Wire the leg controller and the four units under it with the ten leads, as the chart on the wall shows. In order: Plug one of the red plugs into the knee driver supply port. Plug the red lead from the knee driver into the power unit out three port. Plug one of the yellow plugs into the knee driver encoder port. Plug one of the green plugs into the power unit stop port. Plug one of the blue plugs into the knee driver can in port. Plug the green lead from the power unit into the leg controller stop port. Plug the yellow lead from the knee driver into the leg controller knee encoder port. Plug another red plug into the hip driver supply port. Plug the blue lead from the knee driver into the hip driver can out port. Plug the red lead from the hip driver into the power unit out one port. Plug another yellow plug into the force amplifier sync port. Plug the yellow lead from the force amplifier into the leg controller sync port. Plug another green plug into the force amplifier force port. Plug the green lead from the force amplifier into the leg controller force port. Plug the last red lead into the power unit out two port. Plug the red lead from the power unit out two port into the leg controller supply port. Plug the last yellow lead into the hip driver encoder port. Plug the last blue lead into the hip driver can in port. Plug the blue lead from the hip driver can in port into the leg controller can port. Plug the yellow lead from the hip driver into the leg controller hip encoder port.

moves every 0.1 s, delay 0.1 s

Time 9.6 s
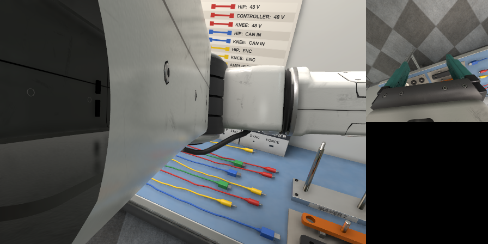C526 R577571265500600500421500561094e503521301

hold
B501501501
B505504503
B511507505
B516510507
B520513509
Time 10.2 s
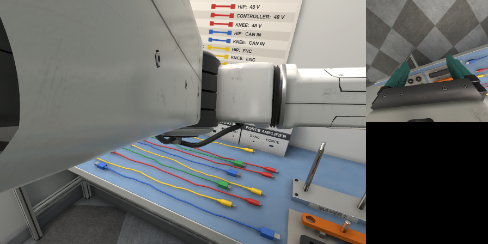C526 R576571270500600500420500561094e502521304

B524516512
B528519514
B531522515
B534524516
B536525517
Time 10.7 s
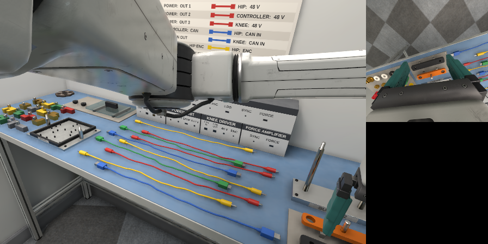C526 R571570295500600500417500556094e496521324

B537525518
B537525518
B537525518
B536525517
B533524516
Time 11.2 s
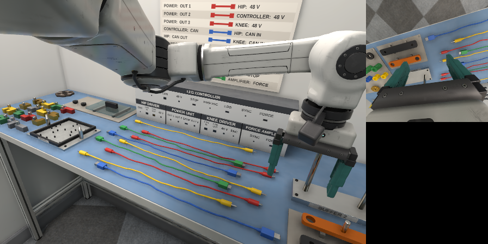C526 R562571328500600500414500551094e485521352

B531521515
B528518514
B524516512
B519514509
B514510507
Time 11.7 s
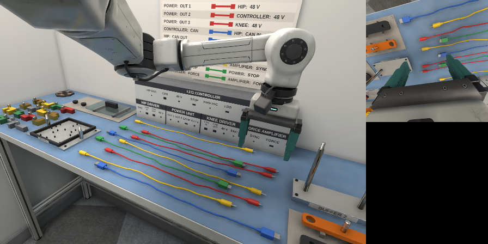C526 R553571353500600500411500546094e475521373

B509506505
B504503502
hold
hold
hold
R498496500503501498460
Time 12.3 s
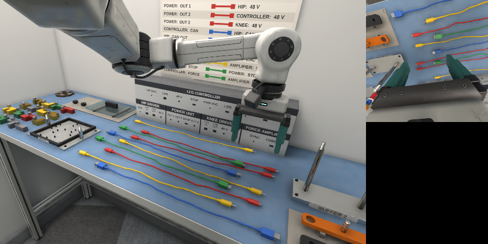C526 R551571358500600500411500545094e472521379

R496492501507502496460
R495490502510503494460
R495490502512504493500
R495490502513505492460
R496489502513504492460
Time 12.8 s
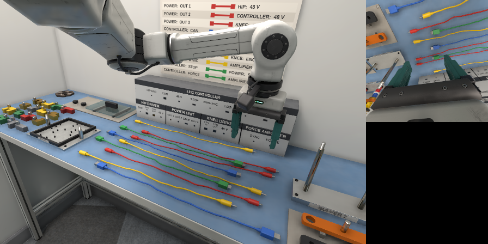C526 R549567359508599513413500549079e468519380

R496489502513504491460
R496489502513504491463e489490503
R496489502512504492500
R496490501510504494500
R497493500506502496500
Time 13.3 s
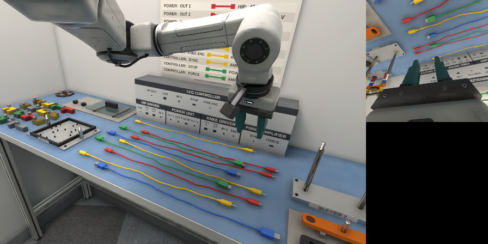C526 R547562360523591534417500556034e462514381

hold
R500500500
hold
hold
R506505503500506500500
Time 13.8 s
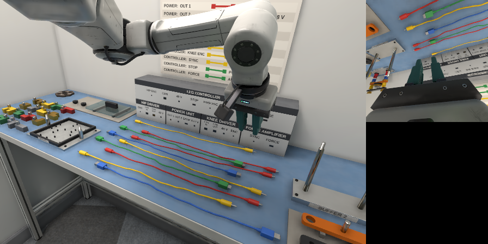C526 R547560360527588539418500557024e461514381

R512510506500512500500
R514512507500516500500
R514512506500518500500
R514512506500518499500e491494501
R514512507500518499500
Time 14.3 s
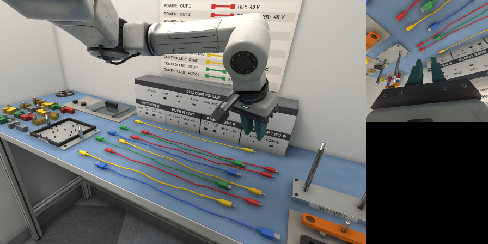C526 R553565363535588531434500575024e458513381

R513512506500519499500
R514511506500519499500
R514512506500519499500
R514512506500519500500
R513512506500519500500e503493502
